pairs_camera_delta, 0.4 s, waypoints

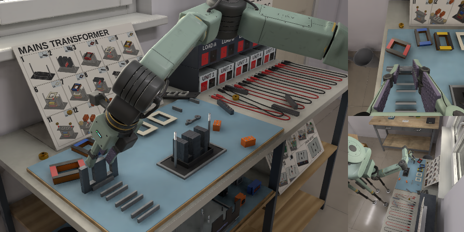R -164 89 781, -42 57 71, 67 -33 66, 32. Base. Camera 512, 0 -90 -44

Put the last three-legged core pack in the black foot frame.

position x=+2 y=-14 z=-8 grip=-32 | base forward=+0 left=+0 turn_left=+0.0
